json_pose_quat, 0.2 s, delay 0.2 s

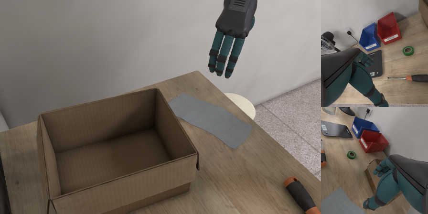R 349 -426 234, 0 0 -100, 97 24 0, 73, tips 15 3 124, 21 90 126, 4 92 125, -12 92 122. L 385 -54 224, 0 0 -100, -100 0 0, 96, tips 15 12 123, 21 -106 124, 4 -106 125, -13 -107 122. Base. Camera 844 -250 554, -59 -43 -68, -62 78 5
{"right": {"position": [0.349, -0.426, 0.234], "rotation": [0.002, -0.616, -0.788, 0.000], "gripper": 0.073, "thumb": [0.015, 0.003, 0.124], "index": [0.021, 0.090, 0.126], "middle": [0.004, 0.092, 0.125], "ring": [-0.012, 0.092, 0.122]}, "left": {"position": [0.385, -0.054, 0.224], "rotation": [0.000, 0.707, -0.707, 0.000], "gripper": 0.096, "thumb": [0.015, 0.012, 0.123], "index": [0.021, -0.106, 0.124], "middle": [0.004, -0.106, 0.125], "ring": [-0.013, -0.107, 0.122]}, "base": [0.000, 0.000, 0.000]}

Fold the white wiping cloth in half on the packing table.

{"right": {"position": [0.339, -0.465, 0.198], "rotation": [0.001, -0.483, -0.875, 0.000], "gripper": 0.037, "thumb": [0.015, 0.021, 0.124], "index": [0.021, 0.072, 0.126], "middle": [0.004, 0.072, 0.125], "ring": [-0.012, 0.072, 0.122]}}
